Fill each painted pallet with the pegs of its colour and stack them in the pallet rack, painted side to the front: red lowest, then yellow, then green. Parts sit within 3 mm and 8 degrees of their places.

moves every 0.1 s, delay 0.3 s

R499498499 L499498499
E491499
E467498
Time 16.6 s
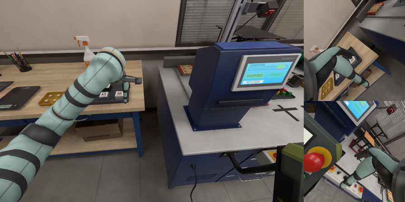C544 R657572285500600500497500600081t513490603i518589604m503590605e633573213 L475581347499600500503500400080t513510603i518411604m503410605e422578294 E497535

E433496
L499499498 E401494
E378492
E370492
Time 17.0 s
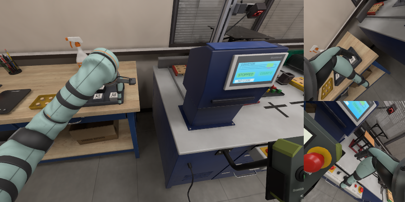C543 R652572297500600500489500599081t513490603i518589604m503590605e633573223 L466581345499600499511499401080t513510603i518411604m503410605e417578288 E493534

E376492
E397494
E431496
hold
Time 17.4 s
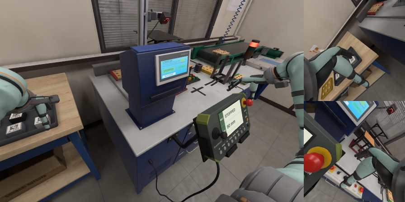C540 R598573362500600500441500581081t513490603i518589604m503590605e618574288 L412582312500600499558499419080t513510603i518411604m503410605e397579238 E463533

hold
hold
hold
hold
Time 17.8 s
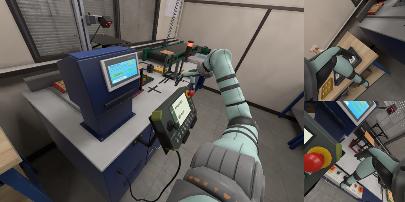C537 R553574385500600500420500560081t513490603i518589604m503590605e594575320 L390583282500600499580499440080t513510603i518411604m503410605e398580206 E446532

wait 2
E507500
E526500
E553500
E583500
E611500
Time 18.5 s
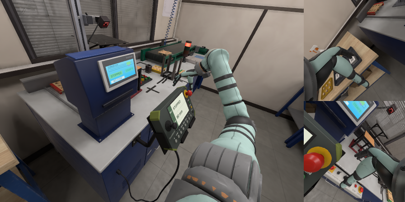C537 R553574385500600500420500560081t513490603i518589604m503590605e594575320 L390583282500600499580499440080t513510603i518411604m503410605e398580206 E446532

R500498498 E634500
E651500
E660500
E661500
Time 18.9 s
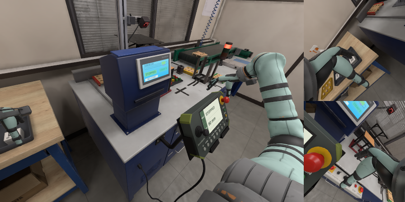C539 R599573361500600500442500582081t513490603i518589604m503590605e618575287 L413583313500600499558499418080t513510603i518411604m503410605e397580238 E464532

E654500
E640500
E619500
E592500
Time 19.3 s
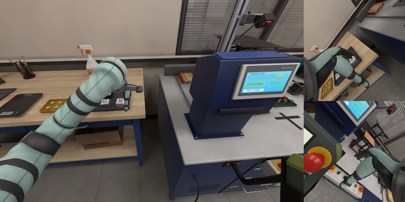C540 R662573269500600500506500600081t513490603i518589604m503590605e631574200 L487582349499600500494499400080t513510603i518411604m503410605e428579301 E503532

E560500
hold
hold
hold
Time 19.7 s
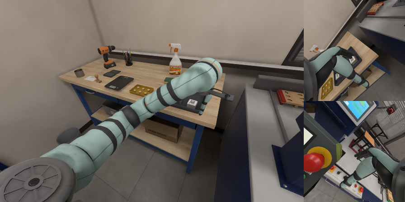C539 R661574178500600500558500581081t513490603i518589604m503590605e598575135 L554583337499600500442499419080t513510603i518411604m503410605e479580327 E535532

hold
hold
hold
hold
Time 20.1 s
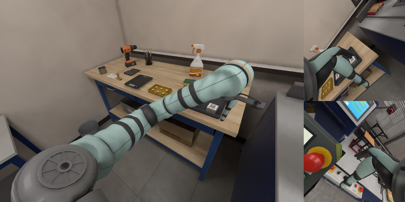C538 R655574161500600500566500575081t513490603i518589604m503590605e587575125 L566583331499600500433499425080t513510603i518411604m503410605e490580329 E541532

hold
Li501500500
Lm501500500
Li502500500m502500500
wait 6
L496500503501502502500
L491502508503506505500e494497504
L486503513505509509500e489493508
L480505518506512513500e485490511
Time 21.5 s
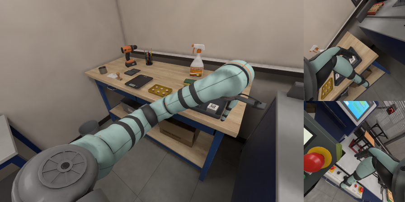C538 R655574161500600500566500575081t513490603i518589604m503590605e587575125 L566583331499600500433499426080t513510603i520411604m505411605e490580329 E541532

L475507523507516516500e480488512
L469506529508519519500e475485513
L462506533508522522500e470481514
L455506537507524524500e466479514
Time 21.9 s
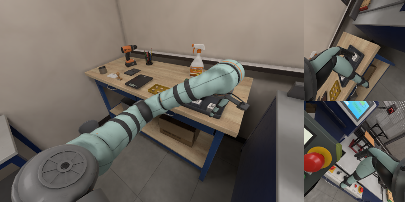C538 R655574161500600500566500575081t513490603i518589604m503590605e587575125 L559586338483598510423493437080t513510603i520411604m505411605e485577333 E541532

L450503540505525526500e463477512
L445501541503526527500e461474509
L440498541500527527500e458472505
L435496540498527526500e455471501
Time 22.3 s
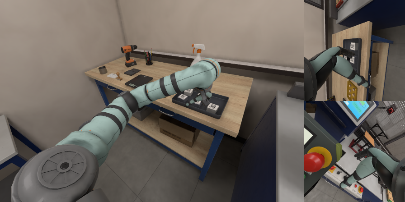C538 R655574161500600500566500575081t513490603i518589604m503590605e588575125 L541589355458585531411470465080t513510603i520411604m505411605e471569339 E541532

L432494537496527524500e456471498
L431491534495527522500e457472494
L431489531493525519500e457472489
L432488526492524516500e458474485
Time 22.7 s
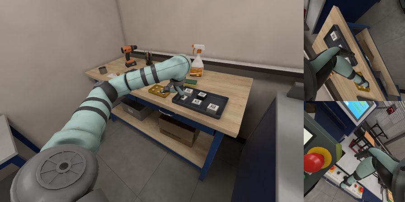C538 R655574161500600500566500575081t513490603i518589604m503590605e588575125 L513588374446566552423436500080t513510603i520411604m505411605e452558341 E541532

Re501500501 L434488521492522513500e462475483
L438488515493520511500e466478481
L443488511494519508500e470479480
L449488508494517506500e474482480
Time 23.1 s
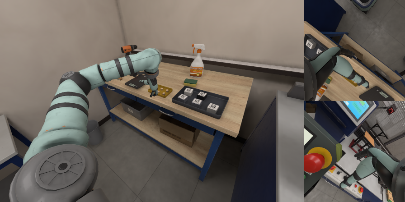C538 R655574160500600500566500575081t513490603i518589604m503590605e588575125 L484583387452558566449420533080t513510603i520411604m505411605e432545337 E541532

L456489505495514504500
L463491502497511503500
L471492501498509502500
L480494500498506501500
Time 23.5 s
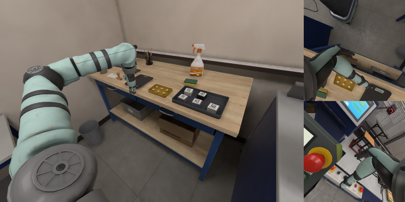C538 R655574161500600500566500575081t513490603i518589604m503590605e588575125 L460578392465560572470420552080t513510603i520411604m505411605e418535328 E541532

L488496500499503501500
L495498499
hold
hold
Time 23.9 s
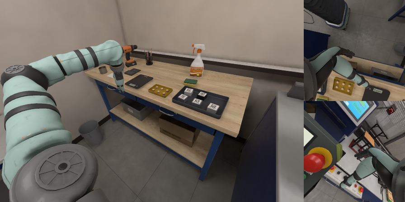C538 R655574161500600500566500575081t513490603i518589604m503590605e588575125 L449576393472562574478421558080t513510603i520411604m505411605e412532322 E541532

hold
hold
hold
L499498499
hold
L499498499
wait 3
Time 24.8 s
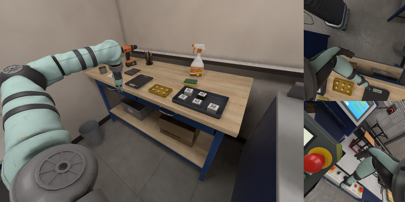C538 R655574161500600500566500575081t513490603i518589604m503590605e588575125 L449576393472562574479421558080t513510603i520411604m505411605e411531321 E541532

B501501493
B503503479
B505504463
B506506450
B508507440
B509508434
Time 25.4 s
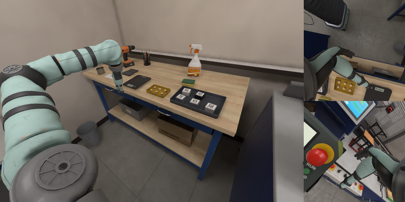C538 R655574161500600500566500575081t513490603i518589604m503590605e588575126 L449575393472561574479421558080t513510603i520411604m505411605e411531322 E541532

B509508432
B509508434
B508507440
B506506451
